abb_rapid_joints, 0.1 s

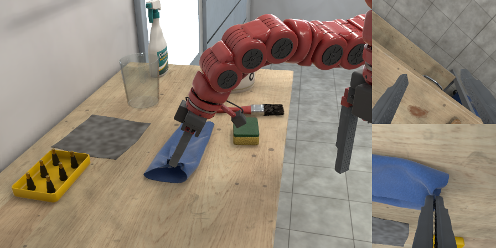R joints -14 23 14 8 -1 -27 29, 781 -313 53, 34 -26 -90, 64 76 2, 2. L joints 16 35 -15 2 8 -37 16, 707 97 221, 0 0 -100, 0 100 0, 80. Torso joints 753. Camera 1096 342 529, -41 -78 -47, -87 49 -4
T_ROB_R: MoveAbsJ [-13.9,22.7,14.5,8.5,-0.6,-27.1,29.3], vmax, fine, tool0;
T_ROB_R: g_MoveTo 2.2;
T_ROB_L: MoveAbsJ [16.3,35.0,-15.1,2.3,8.1,-37.3,16.2], vmax, fine, tool0;
T_ROB_L: g_MoveTo 80.0;
Set_torso [752.8];

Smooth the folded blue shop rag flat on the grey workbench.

T_ROB_R: MoveAbsJ [-13.9,22.1,14.6,8.9,0.1,-27.2,29.7], vmax, fine, tool0;
T_ROB_R: g_MoveTo 0.2;
